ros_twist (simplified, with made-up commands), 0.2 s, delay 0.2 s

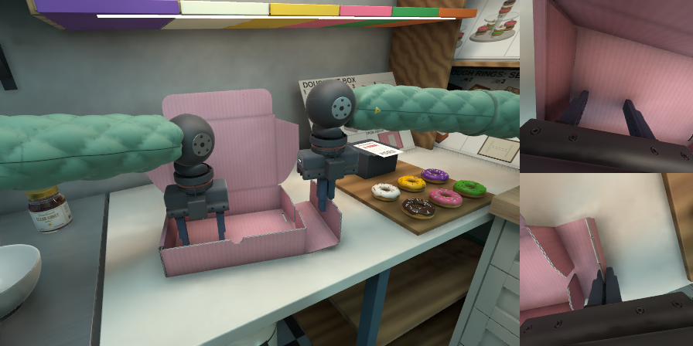R 605 -202 54, -1 0 -100, -37 -93 0, 2. L 692 40 15, 0 0 -100, -35 -94 0, 59. Base. Camera 246 169 354, 78 -47 -40, -53 -85 -4

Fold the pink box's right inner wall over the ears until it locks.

right_twist: {linear: {x: 0.003, y: 0.010, z: 0.022}, angular: {x: -0.06, y: 0.01, z: 0.00}}
right_gripper: {position: 0.000}
left_twist: {linear: {x: 0.000, y: 0.000, z: 0.000}, angular: {x: 0.00, y: 0.00, z: 0.00}}
left_gripper: {position: 0.059}
cmd_vel: {linear: {x: 0.000, y: 0.000}, angular: {z: 0.00}}
